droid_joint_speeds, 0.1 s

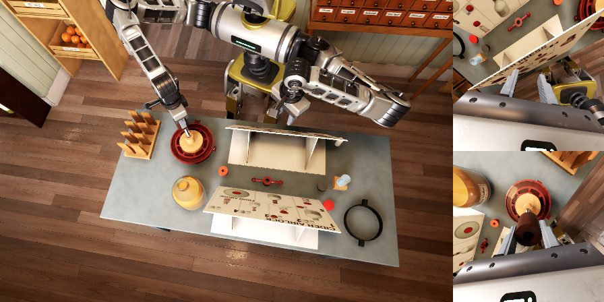R joints 124 29 -120 104 -63 73 -88, 420 -110 1089, 0 0 -100, -47 -88 0, 44. L joints 108 65 -71 131 120 -111 51, 280 235 1182, 0 1 -100, -38 -93 -1, 40. Torso joints 476. Base. Camera 716 323 1922, -30 -24 -92, -50 86 -7

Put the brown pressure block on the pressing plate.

[-0.05, 0.04, 0.00, 0.03, -0.04, -0.10, 0.01, 0.69, 0.00, -0.01, 0.00, 0.00, 0.00, 0.00, 0.00, 0.64, 0.000, 0.000, 0.000, 0.00]
